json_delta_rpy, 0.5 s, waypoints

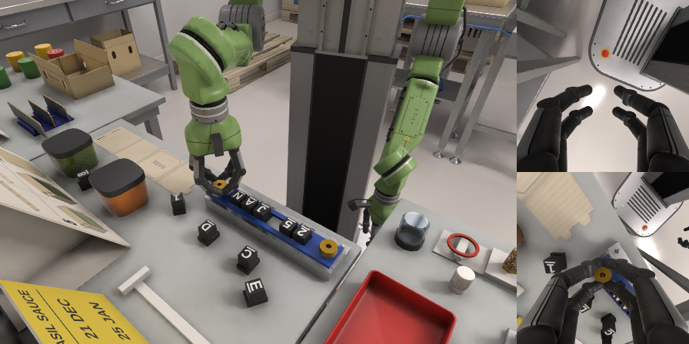R 405 -105 899, 0 0 -100, -66 75 0, 0, tips 19 -6 146, 18 7 145, -18 7 146, -18 -5 146. L 126 194 577, 0 0 -100, -93 -36 0, 30, tips 18 23 147, 18 -23 146, -18 -23 146, -18 23 146. Base. Camera 802 169 1317, -70 -34 -64, -41 91 -3

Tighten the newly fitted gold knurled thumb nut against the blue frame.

{"right": {"position": {"x": -0.3, "y": 0.1, "z": -0.5}, "rotation": {"roll": 0.2, "pitch": -0.2, "yaw": -57.6}, "thumb": {"thumb_x": -0.9, "thumb_y": 7.9, "thumb_z": -3.6}, "index": {"index_x": 0.0, "index_y": -12.1, "index_z": -6.0}, "middle": {"middle_x": 0.0, "middle_y": -14.0, "middle_z": -7.0}, "ring": {"ring_x": 0.0, "ring_y": 14.0, "ring_z": -7.0}}, "left": {"position": {"x": 0.1, "y": -0.2, "z": 0.1}, "thumb": {"thumb_x": 0.0, "thumb_y": 0.3, "thumb_z": 0.3}, "index": {"index_x": 0.0, "index_y": 0.1, "index_z": 0.7}, "middle": {"middle_x": 0.0, "middle_y": 0.1, "middle_z": 0.7}, "ring": {"ring_x": 0.0, "ring_y": -0.2, "ring_z": 0.7}}, "base": {"forward": 0.1, "left": 0.0, "turn_left": 0.0}}
